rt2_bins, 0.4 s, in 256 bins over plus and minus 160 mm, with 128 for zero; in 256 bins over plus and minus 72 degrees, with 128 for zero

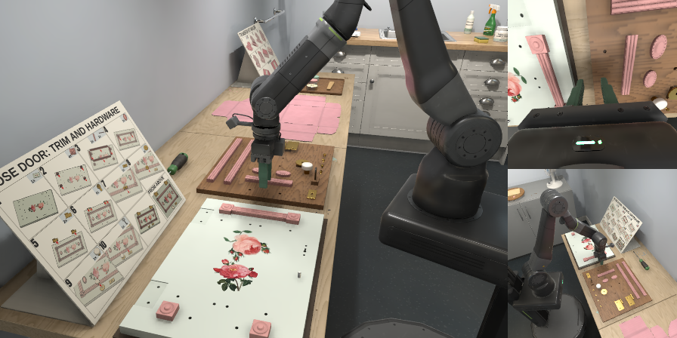R 457 178 55, 0 0 -100, 35 -94 0, 32. Base. Camera -24 922 545, 51 -73 -46, -82 -57 0

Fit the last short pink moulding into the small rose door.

0 151 79 117 128 128 128 192 128 128 128
